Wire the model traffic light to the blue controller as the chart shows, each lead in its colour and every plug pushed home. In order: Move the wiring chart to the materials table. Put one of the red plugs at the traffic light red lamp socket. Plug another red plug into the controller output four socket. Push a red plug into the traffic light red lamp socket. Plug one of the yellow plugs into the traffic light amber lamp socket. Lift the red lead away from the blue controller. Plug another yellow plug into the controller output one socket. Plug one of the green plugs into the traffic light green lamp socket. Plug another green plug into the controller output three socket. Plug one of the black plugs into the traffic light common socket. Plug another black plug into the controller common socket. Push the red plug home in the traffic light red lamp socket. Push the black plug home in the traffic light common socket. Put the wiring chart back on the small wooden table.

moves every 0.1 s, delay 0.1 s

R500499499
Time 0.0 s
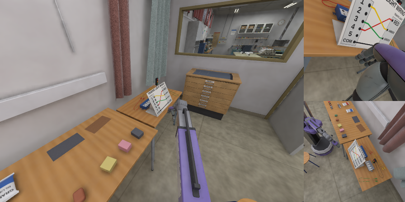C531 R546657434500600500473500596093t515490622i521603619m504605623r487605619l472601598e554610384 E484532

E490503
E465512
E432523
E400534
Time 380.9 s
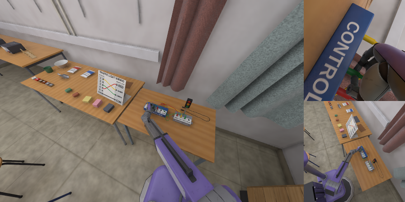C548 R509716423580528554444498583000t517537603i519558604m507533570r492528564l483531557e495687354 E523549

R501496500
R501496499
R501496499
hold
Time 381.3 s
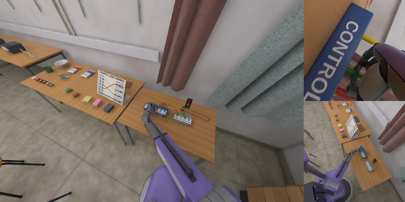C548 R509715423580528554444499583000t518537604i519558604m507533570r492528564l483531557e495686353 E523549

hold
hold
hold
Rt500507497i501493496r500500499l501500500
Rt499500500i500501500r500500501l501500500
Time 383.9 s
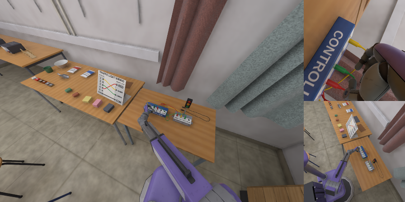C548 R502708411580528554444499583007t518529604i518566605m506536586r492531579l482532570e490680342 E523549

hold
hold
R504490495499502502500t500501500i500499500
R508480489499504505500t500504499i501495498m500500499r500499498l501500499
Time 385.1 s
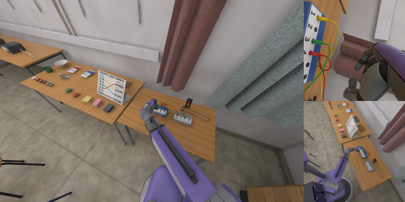C548 R514679398575558533467490594004t518531604i518564605m506536587r491531579l482532570e499646334 E523549

R533452505500510514500
R535454504502509513500
R539455504503509512500
R541456503503509512500
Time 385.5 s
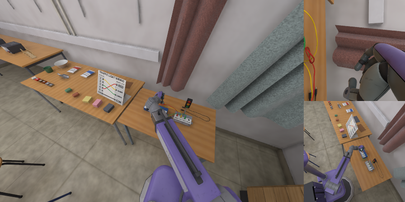C548 R526661399566571524481485597004t518531604i518564605m506536587r491531578l482532570e509628337 E523549

R543459501502508512500
R544462499502508511500
R546466497502508511500
R548469496502509512500
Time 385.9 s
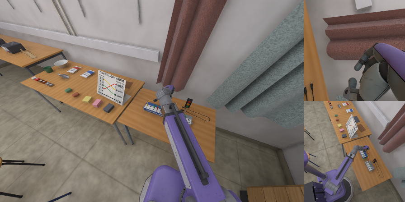C548 R542646400556581519495481598004t518531604i518564605m506536587r491531578l482532570e523612338 E523549

R551475493501509512500
R553482491499508513500
R555494490497508514500
R555503490496508515500
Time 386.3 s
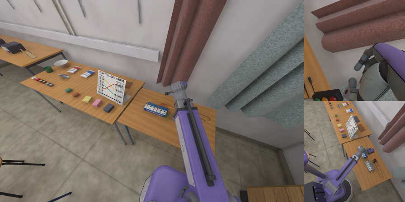C548 R561638397543590513509481598004t518531604i518564605m506536587r491531578l482532570e540602338 E523549

R555508492495508516500
R557507494496507517500
R559505497497507516500
R559502499498507515500
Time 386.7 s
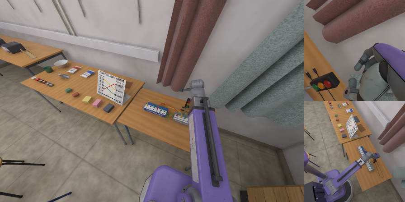C548 R581641395523597504522491597004t518531604i518564605m506536587r491531578l482532570e561599340 E523549

R558499501499507514500
R558496502500506514500
R558494502501506513500
R558493501501506511500
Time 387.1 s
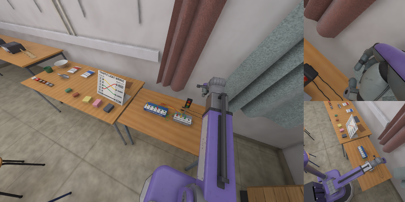C548 R603641395504600502531497595004t518531604i518564605m506536587r491531578l482532570e585597343 E523549

R557492500502506510500
R556491499503505510500
R557491498503505509500
R555491496503504508500
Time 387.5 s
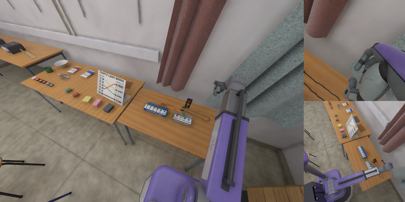C548 R624638396489599505538500592004t518531604i518564605m506536587r491531578l482532570e608594345 E523549

R546493495503504506500
R534494495503503504500
R518496496
R507497498
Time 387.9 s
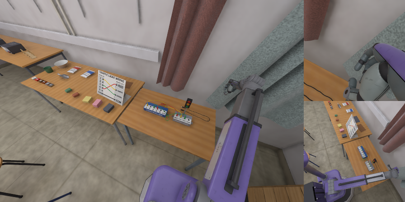C548 R640636395482598509542500591004t518531604i518564605m506536587r491531578l482532570e626593344 E523549

hold
hold
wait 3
R499499499
hold
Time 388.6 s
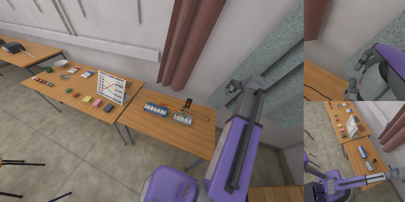C548 R641636395482598509542500591004t518531604i518564605m506536587r491531578l482532570e627592344 E523549

hold
hold
R500500499
R500502499
R500505498e500506499
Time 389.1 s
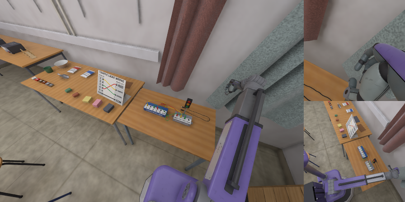C548 R641636395482598509542500591004t518531604i518564605m506536587r491531578l482532570e627592344 E523549

R500509498e500510499
R500513499e500514500
R500517499e500518500
R500522499e500523500
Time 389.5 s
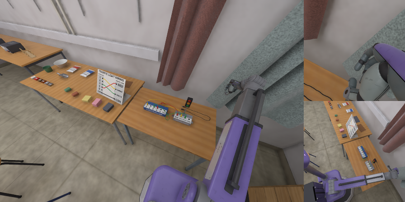C549 R641638389482598509543500590004t518531604i518564605m506536587r491531578l482532570e627593338 E523549

R500525499e500526500
R500528499e501529500
R500527499e501528500
R500525499e500526500
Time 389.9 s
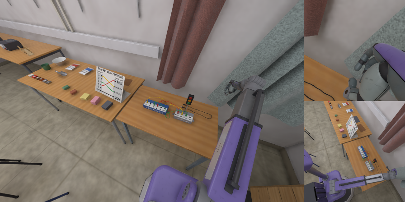C549 R642640391482598509543500590004t518531604i518564605m506536587r491531578l482532570e627595340 E523549

R500524499e500525500
R499523499e501525500
R499523499e501525500
R500523499e500524500
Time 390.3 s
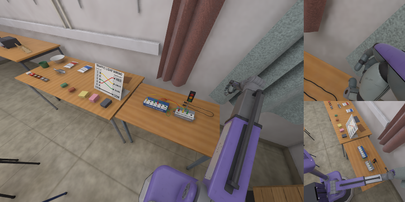C548 R639634394482598509542500591004t518531604i518564605m506536587r491531578l482532570e625590343 E523549

R500524499e501525500
R500521499e500522500
R500520499e500521500
R500520499e500521500
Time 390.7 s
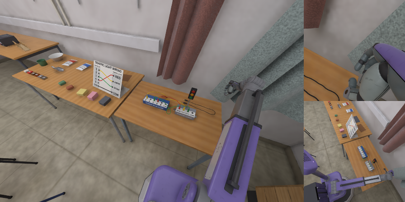C548 R639640394482598509543500590004t518531604i518564605m506536587r491531578l482532570e624595342 E523549

R500522499e500523500
R500523499e500524500
R500523499e500524500
R500522499e500523500
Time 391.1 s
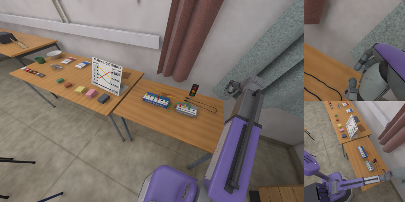C549 R642640390482598509543500590004t518531604i518564605m506536587r491531578l482532570e628595339 E523549

R500523499e500524500
R500522499e500523500
R500523499e500524500
R500523499e500524500
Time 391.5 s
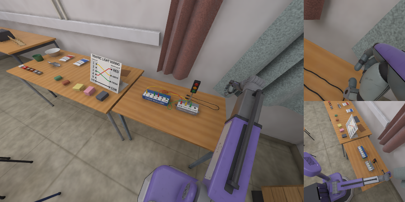C548 R645639395482598509541500591004t518531604i518564605m506536587r491531578l482532570e632595343 E523549

R500523499e500524500
R500522499e500523500
R500522499e500523500
R500522499e500523500
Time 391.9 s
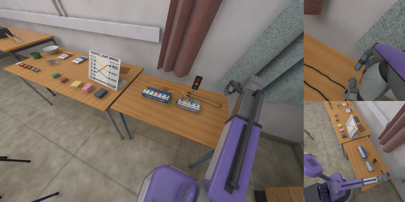C549 R642638392482598509542500591004t518531604i518564605m506536587r491531578l482532570e628593341 E523549

R500522499e500523500
R500522499e500523500
R500521499e500523501
R500522499e500523500
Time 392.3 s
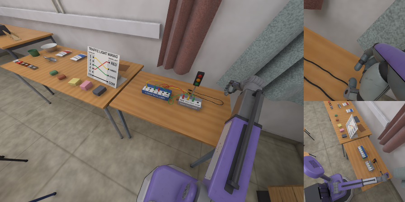C549 R642637388482598509543500590004t518531604i518564605m506536587r491531578l482532570e627592337 E523549

R500521499e500523501
R500519500e501521501
R500514500e500516501
R500510499
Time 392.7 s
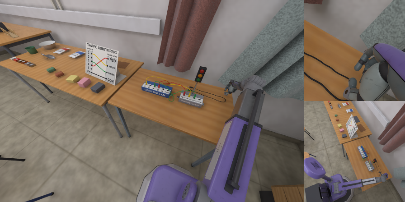C549 R643636391482598509544500590004t518531604i518564605m506536587r491531578l482532570e628592340 E523549

R500505499
R500502499
hold
hold
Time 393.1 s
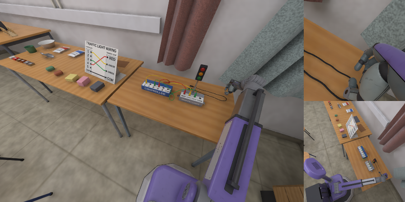C549 R642636391482598509543500590004t518531604i518564605m506536587r491531578l482532570e628592340 E523549

hold
R501503499
R502508499
R503514498
R504518498501500501500
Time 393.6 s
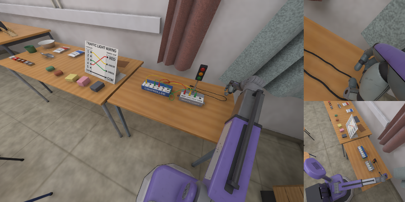C549 R643638391482598509543500590004t518531604i518564605m506536587r491531578l482532570e628593340 E523549

R504521497
R504521498501500500500
R503521498
R503519498501500499500
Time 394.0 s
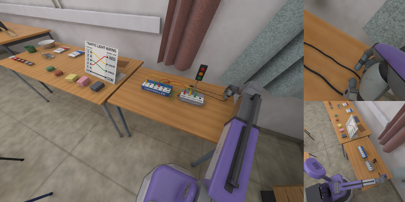C549 R644646390481598510543499590004t518531604i518564605m506536587r491531578l482532570e630600339 E523549

R502516498
R500512499
R499506500
R499502499
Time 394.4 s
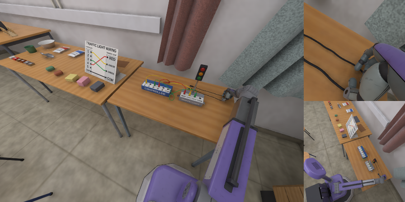C549 R645652390482598511543498590004t518531604i518564605m506536587r491531578l482532570e630606338 E523549

R500500499
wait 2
R500500499
R500501499
R500501499
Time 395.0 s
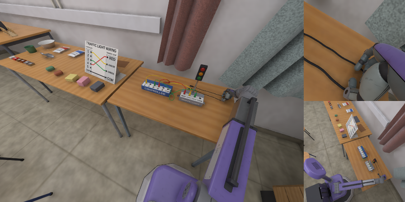C549 R645653390482598511543498590004t518531604i518564605m506536587r491531578l482532570e630607338 E523549

R500501499
R500501499
R500502500
R500502500t499500500
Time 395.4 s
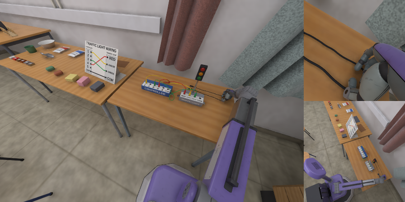C549 R645653390482598511543498590004t518531604i518564605m506536587r491531578l482532570e630607338 E523549

R500499499
Rt499500500
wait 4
R503500499t499499500
R506500497
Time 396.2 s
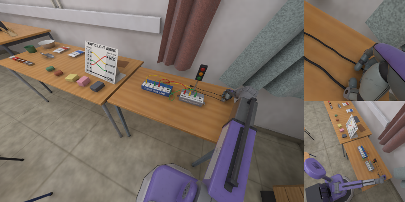C549 R645653390482598511543498590004t518531604i518564605m506536587r491531578l482532570e630607338 E523549

R512499495
R517499493
R522499492
R523499492
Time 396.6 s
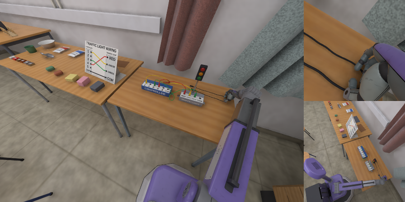C549 R650653388482598510543498590005t517530604i518564605m506536587r491531578l482532570e634607337 E523549

R525499493
R526500493
R525500493t500501501
R525500492
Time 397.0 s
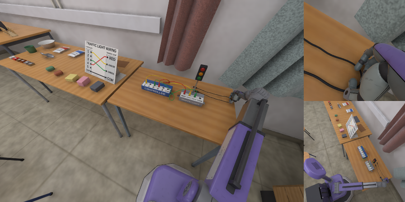C549 R659653386482598511543498590005t517530604i518564605m506536587r491531578l482532570e642607335 E523549

R523500493
R522500493
R518501494t499500500
R516503495
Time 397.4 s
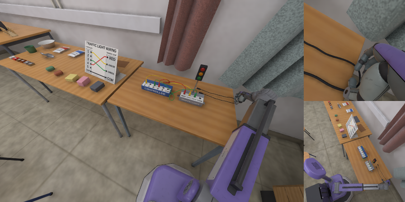C549 R668653383482598510543498590004t518531605i518564605m506536587r491531578l482532570e650607334 E523549

R514503495t499500499
R513503495
R510501496
R508500497t501500500
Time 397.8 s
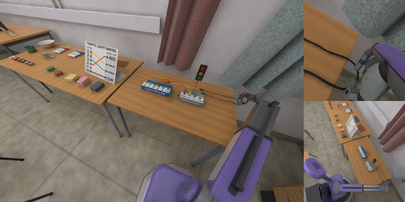C549 R673655381482598511543498590004t517531604i518564605m506536587r491531578l482532570e655608332 E523549

hold
R502499499
hold
hold
